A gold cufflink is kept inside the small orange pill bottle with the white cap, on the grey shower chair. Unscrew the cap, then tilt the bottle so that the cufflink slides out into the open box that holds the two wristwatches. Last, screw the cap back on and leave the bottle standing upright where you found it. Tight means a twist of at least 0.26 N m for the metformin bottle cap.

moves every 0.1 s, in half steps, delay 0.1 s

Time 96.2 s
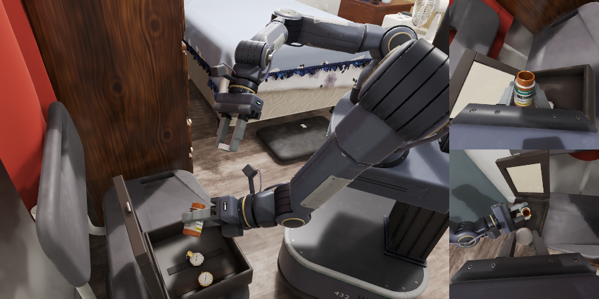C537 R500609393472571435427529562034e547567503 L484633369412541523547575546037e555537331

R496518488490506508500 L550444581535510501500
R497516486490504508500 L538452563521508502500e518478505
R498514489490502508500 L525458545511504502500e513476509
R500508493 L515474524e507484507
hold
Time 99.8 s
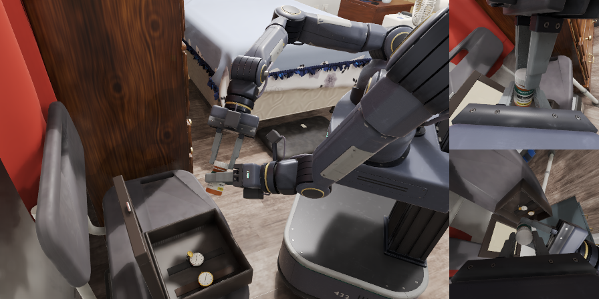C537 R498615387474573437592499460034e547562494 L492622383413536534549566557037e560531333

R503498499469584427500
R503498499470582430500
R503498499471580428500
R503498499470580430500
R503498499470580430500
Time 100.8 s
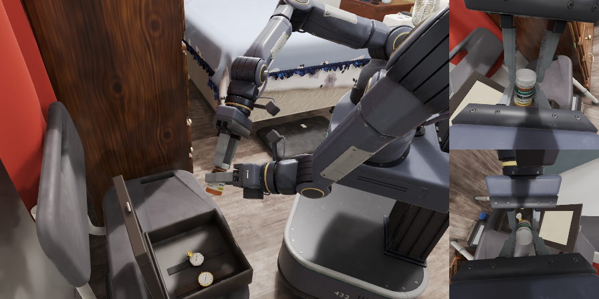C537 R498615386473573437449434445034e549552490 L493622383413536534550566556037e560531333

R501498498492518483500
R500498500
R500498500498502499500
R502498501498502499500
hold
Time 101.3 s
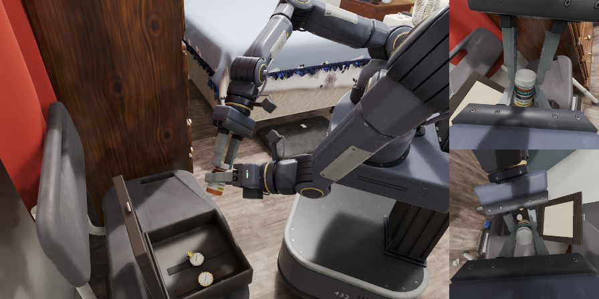C537 R498615386474573437440437451034e549552490 L492622383413536534550566556036e560531333

R500498500498502499500
R500498500496510492500
R500498500494516487500
R500498500495514489500
R500498500
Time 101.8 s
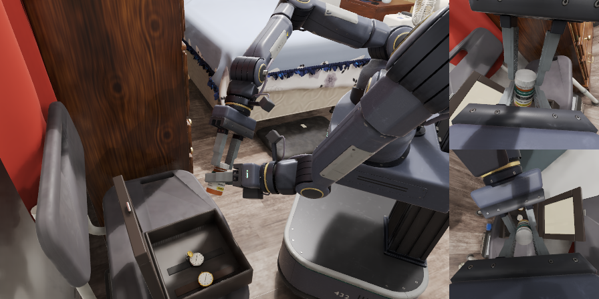C537 R498615386474573437433439457034e549551490 L492622383413536535550566556036e560531333

hold
hold
R500498500498502499522
hold
hold
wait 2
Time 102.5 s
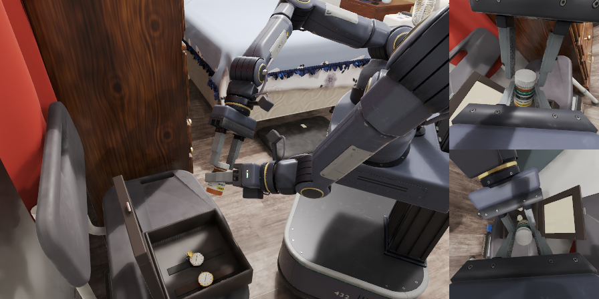C537 R498615386474573437432440458056e549551490 L492622384413535534549566557036e559531332

hold
R506488513
R514466533
R523448553 L494506501503498499500
R530442567 L484520499508494498500
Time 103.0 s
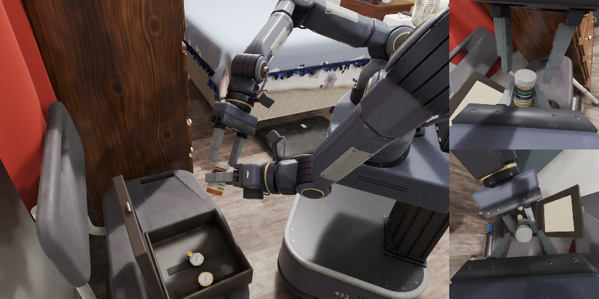C537 R499611390474573437432440459056e551546496 L492622384413535534549566557036e559532332

R533446574 L469532511518490498500
R532454571 L458532535528484497500
R530464567 L448534557537478495500
R525472557 L444536566542474494500e432606498
R519480541e523480534 L441538569545474494500e433614507
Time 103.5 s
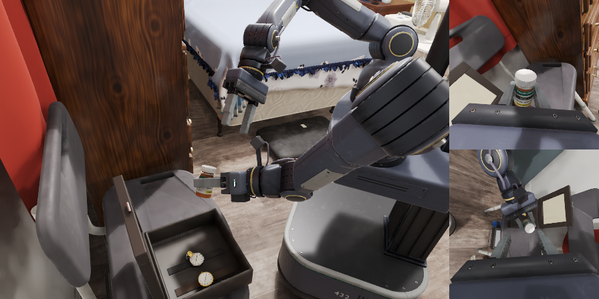C537 R507599409474573437432439459056e559537513 L480632393409530529540546579036e546553330

R510490518e511488512 L442536567545474494500e437612519
R504496505e502496501 L442536567545474494500e441608528
Re497504501 L442538567545474494500e445608536
L444544559539476495500e456602538
L453552543529482495500e469588537
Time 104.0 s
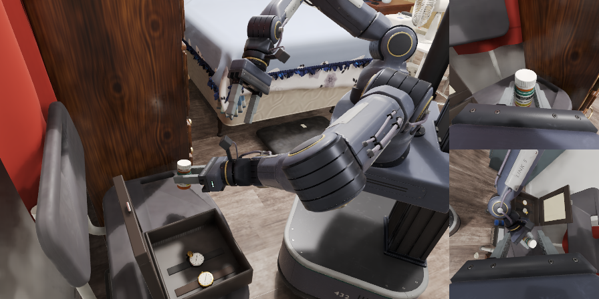C537 R508598412474573437432440459056e560535515 L466641409406526520523512597036e531581337

L460558529518488498500e479574532
L471554515510494499500e489556524
L483544503e497542515
L494532501
L500522500
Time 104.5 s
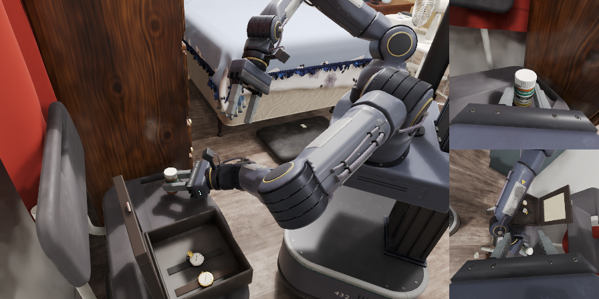C537 R508598412474573437432440459056e560535515 L458656414405526515516499599036e529595343

L502512501
L502506501
L502502501
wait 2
L502498501
hold
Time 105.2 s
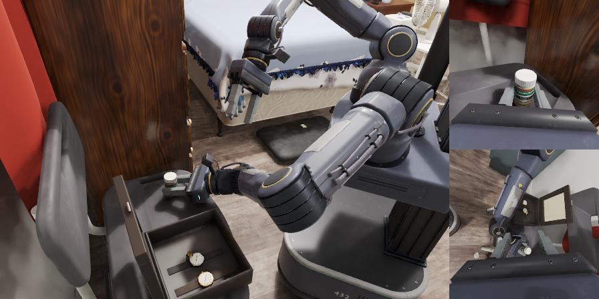C537 R508598412474573437432440459056e560535515 L458657414405526515516500599036e529596343

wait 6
L502498501500500500518
hold
hold
hold
hold
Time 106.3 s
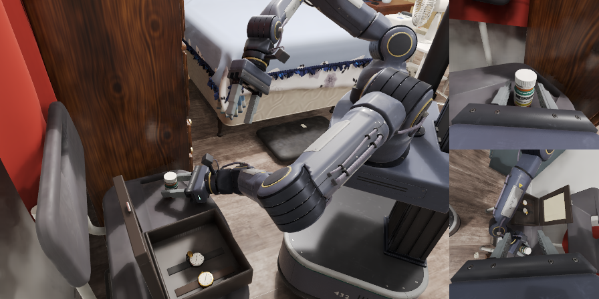C537 R508598412474573437432440459056e560535515 L458657414405526516516500599054e529596343

hold
L506494499500500500522
L524484499501500503500
L546472499499500504500
L564462501501500506500
L568456502501500506500
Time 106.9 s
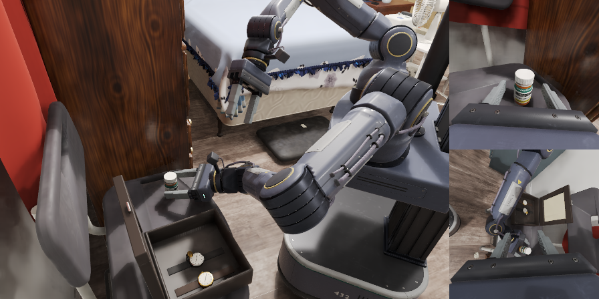C537 R508598412474573437432440459056e560535515 L464654414404525516516500599076e531594341

L570454503501500506500e521498478
L564458501500500507500
L552464501
L542472501499500504500
L523482501
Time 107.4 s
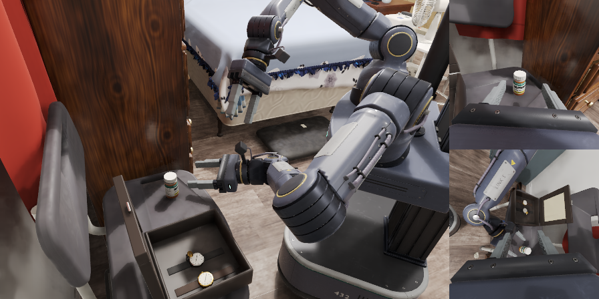C537 R508598412474573437432440459056e560535515 L481643414403520516516500599076e535593336

hold
hold
hold
hold
hold
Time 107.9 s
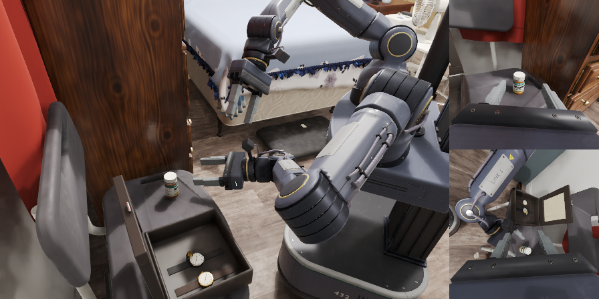C537 R508598412474573437432440459056e560535515 L481642414403520516516500599076e535593336

hold
hold
hold
hold
hold
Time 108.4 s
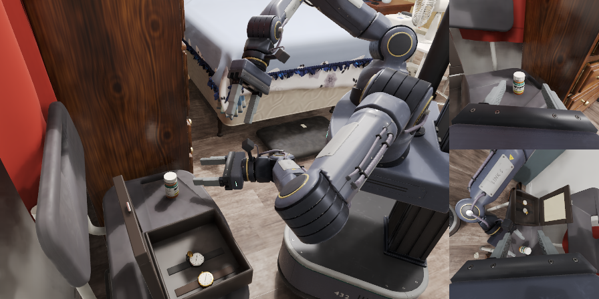C537 R508598412474573437432440459056e560535515 L481642414403520516516500599076e535594336

done
